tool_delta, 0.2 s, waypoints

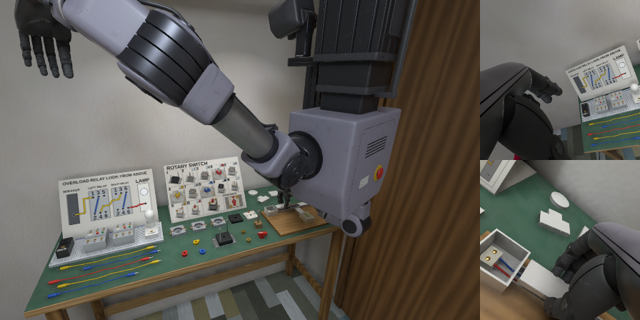R 242 691 1143, -1 100 0, -38 -1 93, 24, tips 14 27 124, 22 66 125, 5 66 125, -12 42 56, -28 39 51. L -380 7 551, 0 100 0, 66 0 -75, 96, tips 15 12 123, 26 -105 124, 5 -106 125, -16 -106 122, -40 -102 103. Base. Camera 746, 0 35 94, 100 -1 0

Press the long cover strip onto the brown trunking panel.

R502500500500500500485t504527490i499485496m500486494r500500500l500500500 B500500500
